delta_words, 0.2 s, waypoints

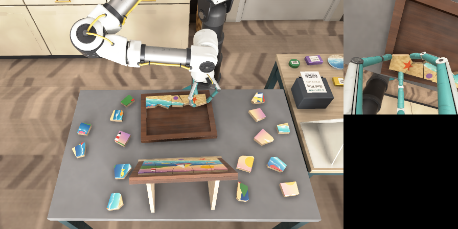R 100 876 668, 0 100 0, -98 0 18, 54, tips 0 -33 199, 30 16 199, -28 17 199. Base. Camera 1734, -1 83 56, 100 2 0

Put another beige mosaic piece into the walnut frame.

R down 3 away 8 close 15t500504499i493496498m506497499 B500500500
